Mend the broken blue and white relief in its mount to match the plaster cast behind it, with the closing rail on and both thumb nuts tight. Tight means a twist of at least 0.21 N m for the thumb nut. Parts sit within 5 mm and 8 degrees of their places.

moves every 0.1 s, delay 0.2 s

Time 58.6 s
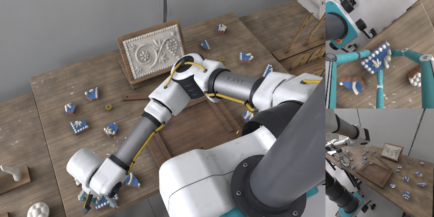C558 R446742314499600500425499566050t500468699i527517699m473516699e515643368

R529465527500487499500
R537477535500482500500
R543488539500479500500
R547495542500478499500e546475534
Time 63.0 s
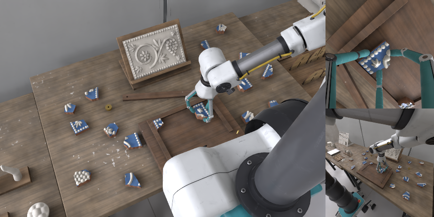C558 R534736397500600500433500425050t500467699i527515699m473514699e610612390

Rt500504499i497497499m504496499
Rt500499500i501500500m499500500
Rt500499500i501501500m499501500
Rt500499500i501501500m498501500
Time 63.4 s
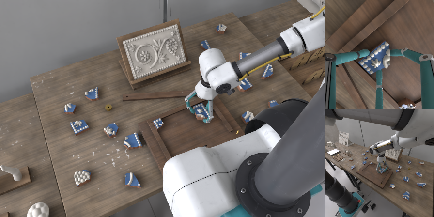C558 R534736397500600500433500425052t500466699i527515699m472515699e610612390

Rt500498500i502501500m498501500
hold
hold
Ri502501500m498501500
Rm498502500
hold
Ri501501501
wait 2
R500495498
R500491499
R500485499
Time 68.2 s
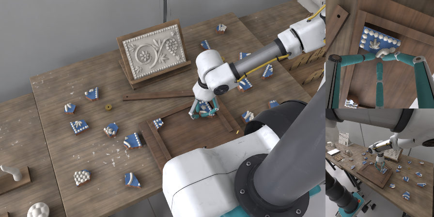C558 R532736396500600500526500403017t500481697i511507696m488507696e609614391

Rt500497501i504501501m497502501
Rt500497501i504501501m497501501
Rm497501501
R501499499i503501500
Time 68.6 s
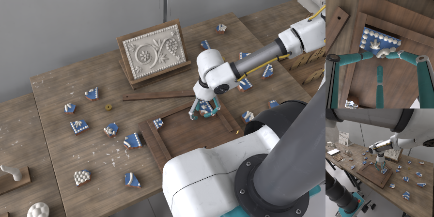C558 R532736396500600500526500403035t500475699i520512698m480512698e609614390

R502499500500499499500t500499500m498501500
R503499500
R503499500500498500500t500499500
R503499500500499500500
hold
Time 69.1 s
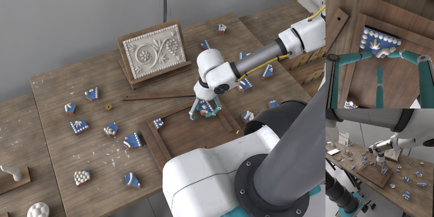C558 R533736397501600500527500404040t500473699i523514699m477513699e609613390

hold
hold
hold
hold
R499499498
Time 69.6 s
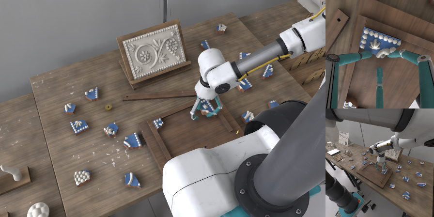C558 R534736397501600500528500404041t500473699i523514699m477513699e610613390

R498498497
R497495496
R496490495
R497484496t500498501i502501501m498501501
R498478496t500496501i504502501m497502501
R499474497t500495500i505503500m495503500
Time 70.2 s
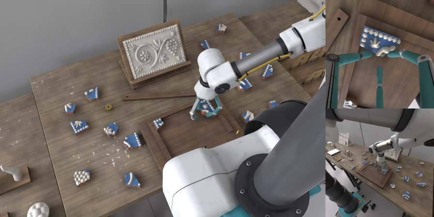C558 R533735396501600500528500404041t500473699i523513699m477513699e610613390

R499472497t500498500i502501500m498501500
R499475498t500495500i505503500m495503500
R499480499
R499487500
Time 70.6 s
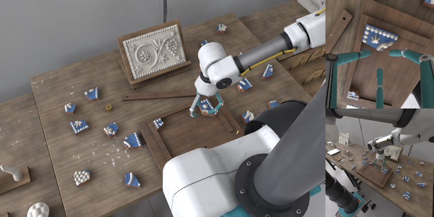C558 R533727396501600500528500404050t500468700i527516699m473516699e612609390

hold
hold
hold
R496499498t500499500i501500500m499501500
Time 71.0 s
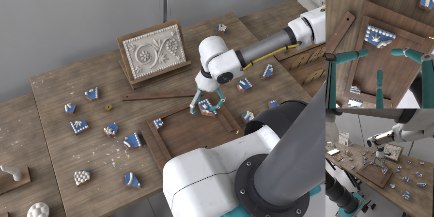C558 R533722396501600500528500404059t500464700i531518699m469518700e613607390

R491499496500501500500t500498500i502501500m498501500
R477500491500504500500t500497500i503502500m497502500
R462500485500506500500i502501500m498501500e469506513
R449501480500508500500t500496500i504502500m496502500
R442501476501509500500t500498500i502501500m498501500
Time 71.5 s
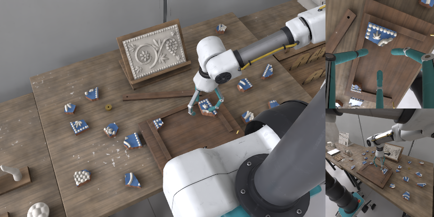C558 R530722395501600500526500403062t500462700i533519699m467519700e611607391

R440503475501510500500t500495500i505503500m495503500
R439503475500510500500t500498500i502501500m498501500e445515511
R439502475500510500500t500494500i505503500m495503500
R439501475500510500500t500498500i502501500m498501500
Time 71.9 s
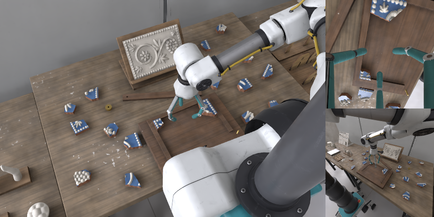C558 R512723388501600500516500401070t500459700i536521699m464521700e594612396

R439501474500510501500t500494500i505503500m495503500
R440502474500510501500t500498500i502501500m498501500
R440505475500510501500t500495500i505503500m495503500e444515495
R442508475500510500500
